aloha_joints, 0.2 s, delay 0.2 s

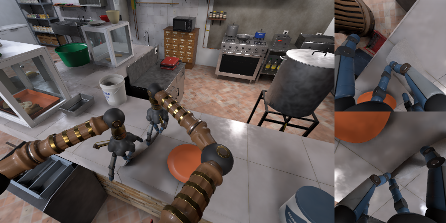R joints 69 83 -79 87 82 -101 -23, 685 -572 90, 0 0 -100, 77 63 0, 0, tips 0 -11 182, 115 0 177, -1 7 182, -116 0 177. L joints -19 85 -79 67 -99 98 125, 568 -353 88, 0 0 -100, 77 63 0, 0, tips 0 11 182, 116 0 177, 0 -8 183, -126 0 173. Torso joints 434. Camera 88 -375 771, 70 -30 -65, -40 -92 -1
[-0.334, 1.486, -1.380, 1.178, -1.728, 1.710, 2.178, 0.00, 0.000, 0.011, 0.182, 0.116, 0.000, 0.177, 0.000, -0.008, 0.183, -0.126, 0.000, 0.173, 1.206, 1.454, -1.379, 1.511, 1.438, -1.754, -0.403, 0.00, 0.000, -0.011, 0.182, 0.115, 0.000, 0.177, -0.001, 0.007, 0.182, -0.116, 0.000, 0.177, 0.434]

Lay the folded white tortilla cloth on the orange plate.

[-0.466, 1.551, -1.364, 1.017, -1.705, 1.735, 2.112, 0.00, 0.000, -0.009, 0.171, 0.116, 0.000, 0.177, 0.000, 0.019, 0.168, -0.118, 0.000, 0.177, 1.281, 1.538, -1.387, 1.483, 1.518, -1.752, -0.451, 0.00, 0.000, 0.008, 0.171, 0.115, 0.000, 0.177, 0.000, -0.018, 0.169, -0.116, 0.000, 0.177, 0.437]
